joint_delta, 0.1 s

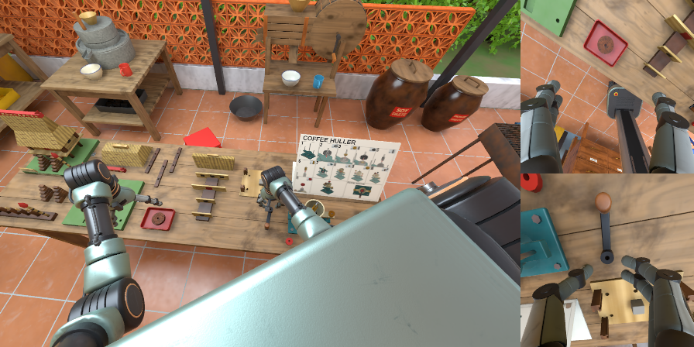R joints 6 0 71 0 -77 -52, 433 -237 829, -1 0 -100, 61 79 -1, 40, tips 0 -29 145, 12 28 146, -12 28 147. L joints 24 0 79 0 -104 90, 545 237 1011, 0 0 -100, 0 -100 0, 126, tips 0 75 145, 12 -74 147, -12 -74 147. Torso joints 933. Base. Head -26 57. Camera 117 -30 1680, 48 -24 -84, -44 -90 0

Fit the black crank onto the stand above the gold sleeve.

R502502475505529496499t500500500i500499500m500500500 B500500500
